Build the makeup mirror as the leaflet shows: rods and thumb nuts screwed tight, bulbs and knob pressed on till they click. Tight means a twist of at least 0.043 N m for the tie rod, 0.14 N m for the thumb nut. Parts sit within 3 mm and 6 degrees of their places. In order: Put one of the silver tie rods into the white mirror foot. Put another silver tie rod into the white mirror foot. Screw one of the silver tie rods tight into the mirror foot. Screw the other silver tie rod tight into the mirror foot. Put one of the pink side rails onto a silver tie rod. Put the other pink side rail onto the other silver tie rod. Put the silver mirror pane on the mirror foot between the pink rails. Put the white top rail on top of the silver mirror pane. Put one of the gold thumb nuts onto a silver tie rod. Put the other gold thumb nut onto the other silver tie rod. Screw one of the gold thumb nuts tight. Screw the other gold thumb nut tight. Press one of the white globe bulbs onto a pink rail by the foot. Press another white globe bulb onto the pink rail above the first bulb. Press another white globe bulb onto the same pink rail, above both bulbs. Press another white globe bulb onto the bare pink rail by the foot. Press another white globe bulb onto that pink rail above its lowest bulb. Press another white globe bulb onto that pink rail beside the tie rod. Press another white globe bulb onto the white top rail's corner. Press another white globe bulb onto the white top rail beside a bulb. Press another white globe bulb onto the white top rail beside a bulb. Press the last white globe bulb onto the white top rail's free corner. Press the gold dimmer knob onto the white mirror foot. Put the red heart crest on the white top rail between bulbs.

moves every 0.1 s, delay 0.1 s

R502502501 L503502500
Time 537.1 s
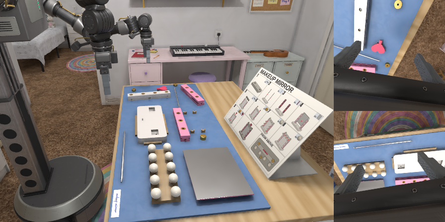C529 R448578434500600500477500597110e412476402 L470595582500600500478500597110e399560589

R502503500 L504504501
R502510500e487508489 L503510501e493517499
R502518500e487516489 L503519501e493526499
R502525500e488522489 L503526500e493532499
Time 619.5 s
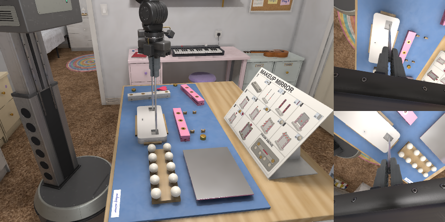C529 R489574452500600500582500442007e439484430 L483573504500600499600500504006e477480558

R504503499500548500500 L502502499500548500500
R503503499500548500500e495494488 L502502499500548500500
R504503499500548500500e495490489 L503502499500548500500
R504503499500548500500e495491489 L503502499500548500500
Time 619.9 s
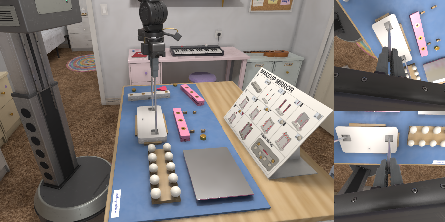C529 R489574452500600500527500404007e439487429 L483573504500600499580500440006e475475556

R504503499500548500500e495494488 L503502499501548499500
R504503499500548500500e495494488 L503502498501548499500
R504503499500548500500e495492488 L504502498500547499500e497488502
R504503499500548500500e495492488 L503502498500547500500e499491506
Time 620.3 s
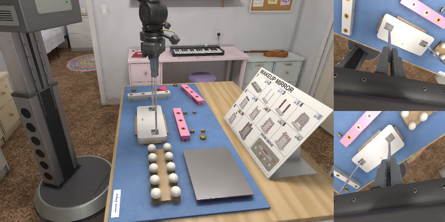C529 R489574452500600500460500408007e439487429 L482573504500600500524500403006e473471553

R504503499500548500500e495492488 L504502498500548500500e500493506
R504503498500548500500e495493488 L503502498500548500500e499490505
R504503498500548500500e495492488 L503502498500548500500e500492507
R504503498500548500500e495492489 L503502498500548500500
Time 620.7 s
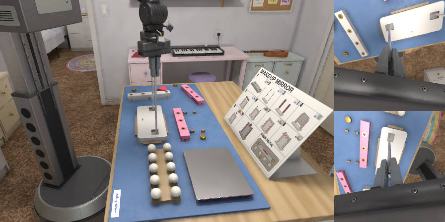C529 R489574452500600500411500455007e439487429 L483573504500600500457500410006e473471553

R504502499500498500500e495492488 L502502498500498500500e500492507
Le500492507
hold
L502502499
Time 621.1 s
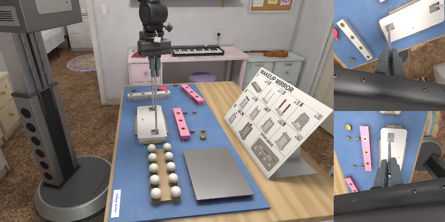C529 R489574452500600500408500461007e439487429 L483573504500600500451500413006e473471553

hold
hold
R504502499500505500500
R504502499500511500500
R504502499500519500500e495491489
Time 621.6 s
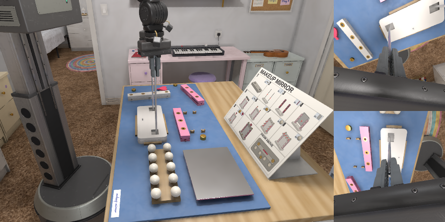C529 R489574452500600500406500465007e439487429 L483573504500600500451500413006e473471553

R504502499500525500500e495490489
R503502499500495500500e495494488
hold
hold
